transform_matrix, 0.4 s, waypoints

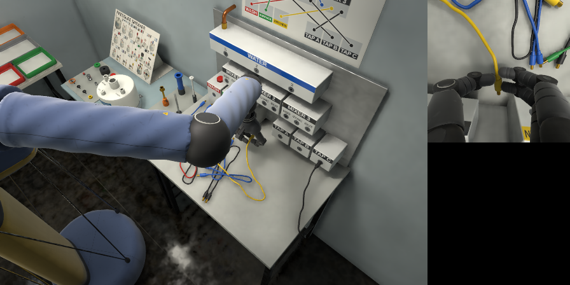R 849 -408 881, 14 3 -99, -20 98 0, 7, tips 0 -18 158, 15 8 160, -15 15 160. Base. Camera 254 -969 1961, 35 49 -80, 76 -64 -6
matrix: -0.970 -0.200 0.139 0.849 -0.198 0.980 0.026 -0.408 -0.141 -0.002 -0.990 0.881; gripper: 0.007; thumb: 0.000 -0.018 0.158; index: 0.015 0.008 0.160; middle: -0.015 0.015 0.160
base: 0.000 0.000 0.000

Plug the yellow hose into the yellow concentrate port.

matrix: -0.983 -0.081 0.162 0.853 -0.079 0.997 0.016 -0.344 -0.163 0.003 -0.987 0.885; gripper: 0.000; thumb: 0.000 -0.013 0.156; index: 0.015 0.004 0.158; middle: -0.015 0.010 0.158
